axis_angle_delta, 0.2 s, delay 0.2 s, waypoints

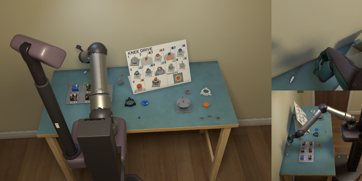R 761 135 117, 32 25 -91, 66 -75 3, 0, tips 17 39 106, 19 51 108, 7 44 68, -10 41 61, -21 40 55. Base. Camera -791 -227 1429, 69 4 -72, -1 -100 -7

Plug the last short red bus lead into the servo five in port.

position: -0.2 1.4 -0.5; rotation: -0.42 0.40 0.81 7.4; gripper: 0.4; thumb: 0.0 -0.9 0.0; index: -0.2 1.3 0.0; middle: 0.0 0.0 0.5; ring: 0.0 0.0 0.2; little: 0.0 -0.1 0.4
base: 0.0 0.0 0.0
